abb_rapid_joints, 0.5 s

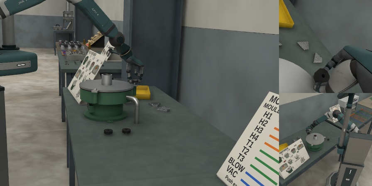R joints -69 52 82 8 -1, 297 642 178, 1 0 -100, 35 93 0, 17, tips 16 24 124, 15 69 125, 7 43 67. Torso joints 705. Base. Camera 1327 -569 482, -62 75 -23, 76 64 4
MoveAbsJ [-68.5,52.1,82.3,8.4,-0.9], vmax, fine, tool0;
g_MoveTo 16.7;
Set_thumb [15.9,24.3,124.3];
Set_index [14.7,68.5,124.9];
Set_middle [6.7,43.5,66.7];
Set_torso [705.0];
Set_base [0.0,0.0,0.0];

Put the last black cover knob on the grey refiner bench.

MoveAbsJ [-68.5,49.7,82.2,11.2,-1.3], vmax, fine, tool0;
g_MoveTo 1.8;
Set_thumb [17.4,48.2,117.3];
Set_index [18.2,46.2,118.1];
Set_middle [6.7,44.5,62.7];
Set_base [-0.1,0.0,0.0];
